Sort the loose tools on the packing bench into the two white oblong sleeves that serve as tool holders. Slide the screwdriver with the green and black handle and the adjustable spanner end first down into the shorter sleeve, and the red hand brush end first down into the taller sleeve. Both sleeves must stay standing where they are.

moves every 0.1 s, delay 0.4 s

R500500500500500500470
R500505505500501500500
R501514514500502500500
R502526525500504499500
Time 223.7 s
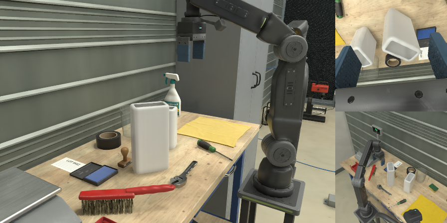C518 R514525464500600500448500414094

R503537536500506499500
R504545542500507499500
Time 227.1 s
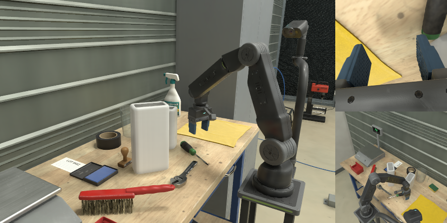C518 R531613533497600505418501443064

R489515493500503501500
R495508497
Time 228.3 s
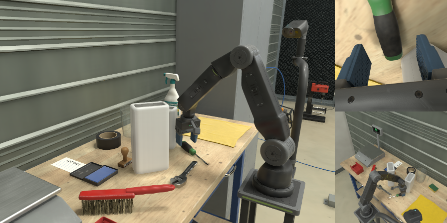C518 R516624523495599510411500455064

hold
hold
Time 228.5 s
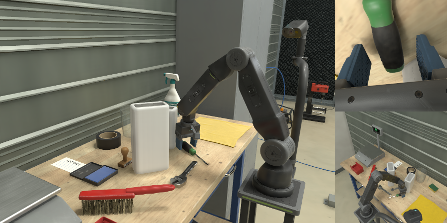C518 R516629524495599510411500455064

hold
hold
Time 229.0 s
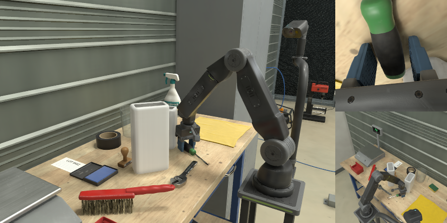C518 R516631524495599510411500455046

hold
R500500500500500500460
R500500500500500500467
hold
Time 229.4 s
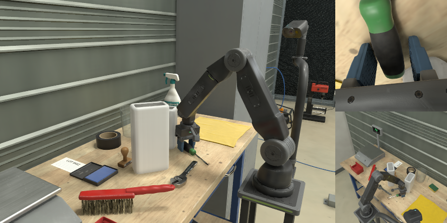C518 R516631524495599510411500455046

hold
R501495500499499501500
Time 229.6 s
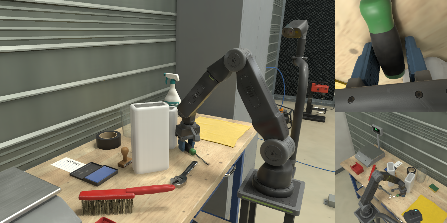C518 R516631524495599510411500455037

R503487500499498502500
R507476500499495504500
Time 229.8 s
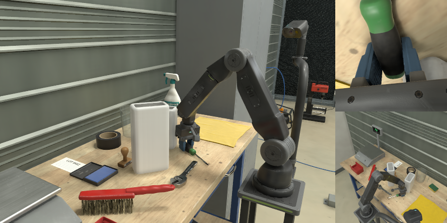C518 R516631524495599510411500455029

R511468500498492506500
R513461502497489510500
R512454504497487513500
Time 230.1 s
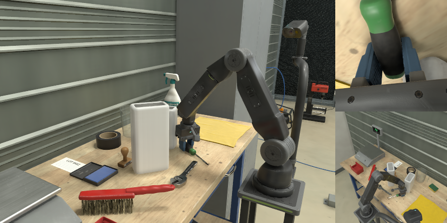C518 R516630524495599510411500454029

R509448506499485516500
R505443507501483518500
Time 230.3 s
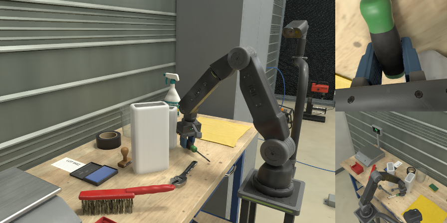C518 R518625524491599509413497451029

R499441508502482519500
R493440508503481520500
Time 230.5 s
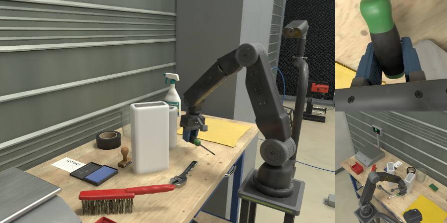C518 R520617524484599506417490445029

R486440508503482520500
R481442507503483521500
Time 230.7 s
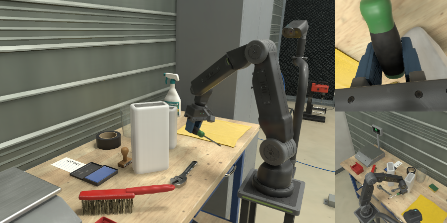C518 R523607525473596503425480437029

R476446506503483522500
R472450505502484522500
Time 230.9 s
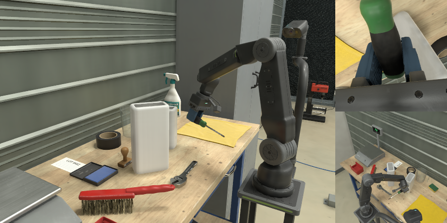C518 R523594527459591500437472428029

R469454504502485522500
R468457504502485523500
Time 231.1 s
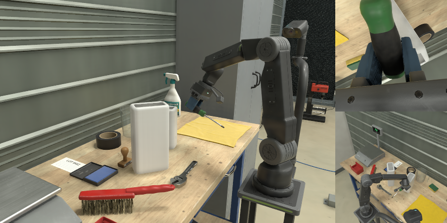C518 R520581528447584496452465420029

R468460504502485523500
R468463504502485523500
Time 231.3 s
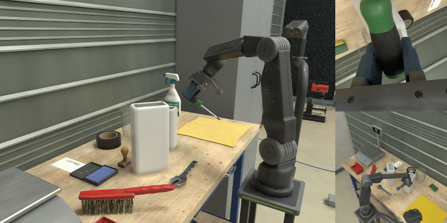C518 R515570530435575490468461414029

R470467505503485523500
R472470506503485522500
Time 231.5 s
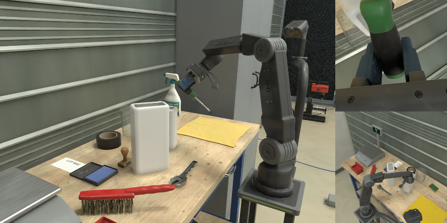C518 R510562530428567485480459411029

R475475507504485522500
R477481508504484522500
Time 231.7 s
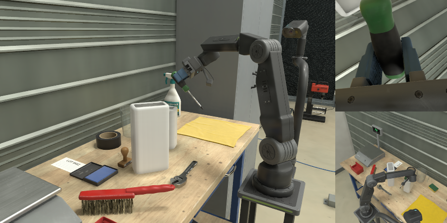C518 R502551531418552476501459409029

R480489508504484521500
R482496507505484520500
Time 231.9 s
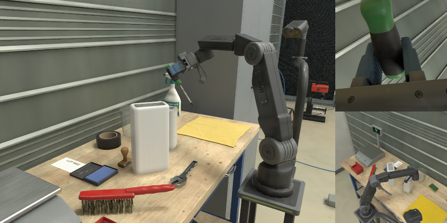C518 R496544532414538467518462409029

R485502505505486518500
R487506503503488516500
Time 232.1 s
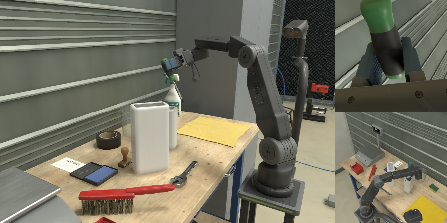C518 R490539534413526458533469411029

R490507501502491513500
R493506501502495509500
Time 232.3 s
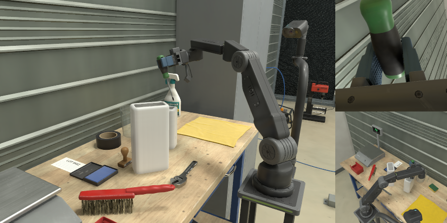C518 R486536536415514449548478415029

R496504501501498506500
R498502500
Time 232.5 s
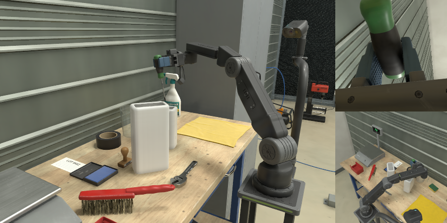C518 R483536537420505440559489420029

hold
hold
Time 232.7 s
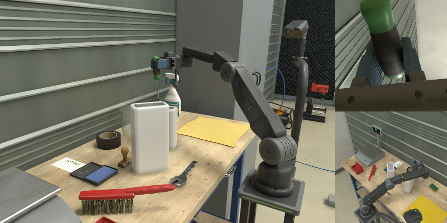C518 R480538537424498435565496424029

hold
R500506500500499499500
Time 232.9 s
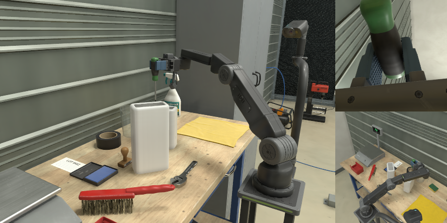C518 R479538537425496433567500425029

R500512500
R499516501
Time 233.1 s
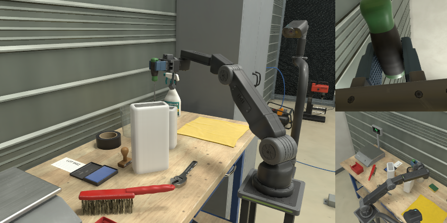C518 R479539537426495433567500426029

R499516501
R499518500499500499500
R499520500
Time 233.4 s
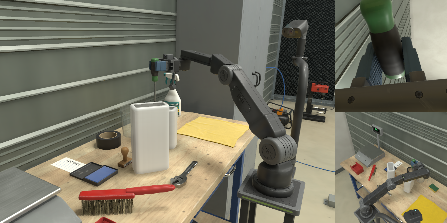C518 R479539537426495433567500426029

R498527500499500498500
R498535501500500497500
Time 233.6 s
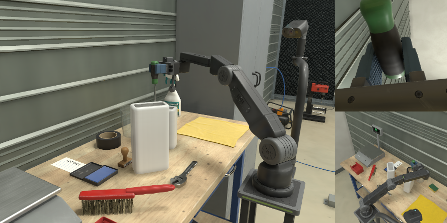C518 R479543537426496433568500426029

R499541500500500497500
R500542500499500498500
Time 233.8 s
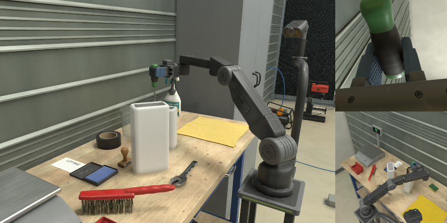C518 R479546537426495433568499426029

R500540500499500498500
R500535500
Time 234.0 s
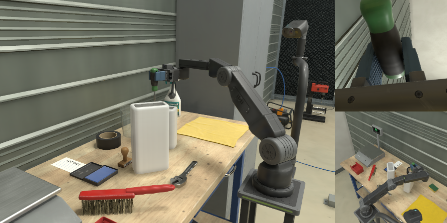C518 R478552537426496433567498426029

R501526500500500498500
R501518500
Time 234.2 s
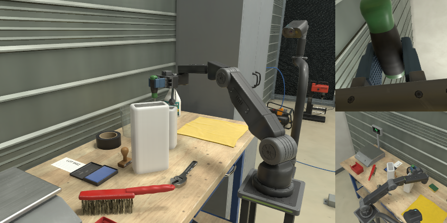C518 R478558538426497433567497426029

R501509500
R500503500
